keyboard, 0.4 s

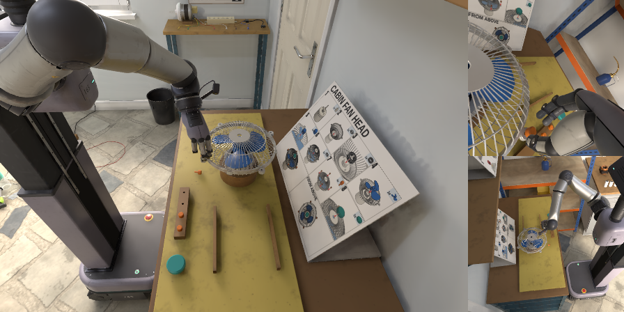R -76 466 499, 0 100 0, 35 0 -94, 24, tips 13 21 104, 20 57 105, 5 58 105, -8 34 53. Base. Camera 630, 1 69 72, 100 -1 0

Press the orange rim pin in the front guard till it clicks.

> d3 r1 s10 ring 0 -1 1
